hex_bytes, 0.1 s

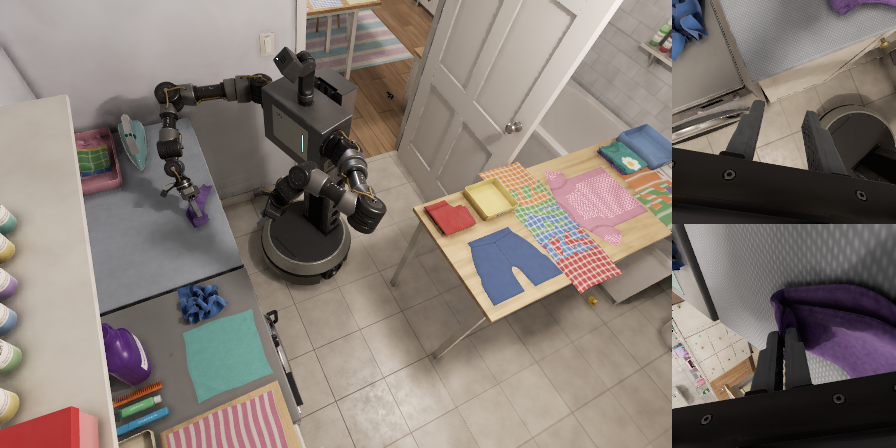R -455 1357 933, 43 69 -58, -41 73 55, 5. L -163 1168 802, -50 87 -1, 14 9 99, 38. Base. Camera 2238, 8 83 56, 100 -9 0

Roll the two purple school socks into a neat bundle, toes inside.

8028147FF8358007FEF5A800800800800800800A71800800800
